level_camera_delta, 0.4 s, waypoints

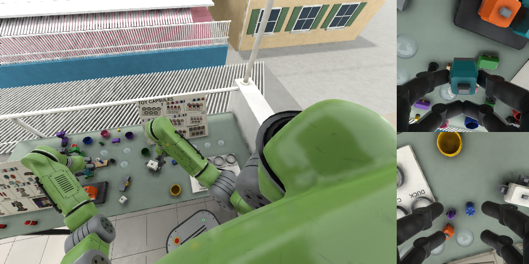R -137 664 302, 0 100 0, -99 0 12, 40, tips 19 -28 146, 18 28 146, -18 28 146, -18 -28 146. L -557 691 265, -14 96 25, -86 0 -50, 23, tips 18 19 146, 18 -20 146, -18 -5 142, -18 5 142. Base. Camera 850, 0 82 58, 100 0 0

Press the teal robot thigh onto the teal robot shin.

R499501501500500500501t500500500i500500500m500500500r500500500 L481500457500602500485t500471486i500539479m500523486r500477486 B500500500
